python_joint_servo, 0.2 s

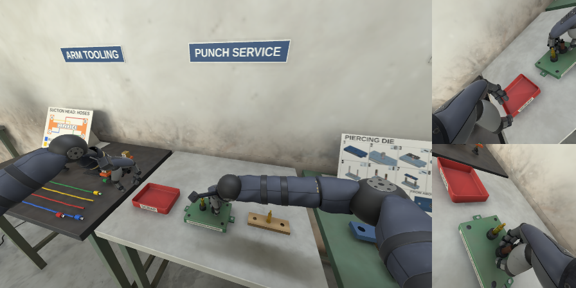R joints 89 18 -101 94 -126 62 -111, 572 36 45, -1 0 -100, 94 34 -1, 25, tips 15 27 124, 22 66 126, 4 67 126, -12 60 122, -28 61 109. L joints 64 67 -48 102 79 -73 8, 557 340 163, 0 0 -100, -93 38 0, 30, tips 15 -24 124, 24 -70 126, 6 -69 125, -10 -40 66, -21 -39 60. Torso joints 658. Base. Camera 142 5 549, 89 5 -46, 6 -100 0
right.servo_j([1.552, 0.307, -1.754, 1.643, -2.204, 1.080, -1.937])
right.gripper.move(0.025)
right.move_thumb(0.015, 0.027, 0.124)
right.move_index(0.022, 0.066, 0.126)
right.move_middle(0.004, 0.067, 0.126)
right.move_ring(-0.012, 0.060, 0.122)
right.move_little(-0.028, 0.061, 0.109)
left.servo_j([1.116, 1.178, -0.839, 1.785, 1.379, -1.266, 0.138])
left.gripper.move(0.030)
left.move_thumb(0.015, -0.024, 0.124)
left.move_index(0.024, -0.070, 0.126)
left.move_middle(0.006, -0.069, 0.125)
left.move_ring(-0.010, -0.040, 0.066)
left.move_little(-0.021, -0.039, 0.060)
torso.move(0.658)
base.move(0.000, 0.000, 0.000)

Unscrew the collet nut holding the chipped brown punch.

right.servo_j([1.540, 0.164, -1.737, 1.564, -2.247, 1.429, -1.481])
right.gripper.move(0.028)
right.move_thumb(0.015, 0.024, 0.124)
right.move_index(0.022, 0.068, 0.126)
right.move_middle(0.003, 0.068, 0.126)
right.move_ring(-0.012, 0.062, 0.122)
right.move_little(-0.028, 0.064, 0.109)
left.servo_j([1.116, 1.178, -0.840, 1.784, 1.379, -1.265, 0.136])
left.move_index(0.024, -0.070, 0.125)
left.move_middle(0.006, -0.070, 0.125)
left.move_ring(-0.011, -0.040, 0.066)
left.move_little(-0.020, -0.039, 0.060)
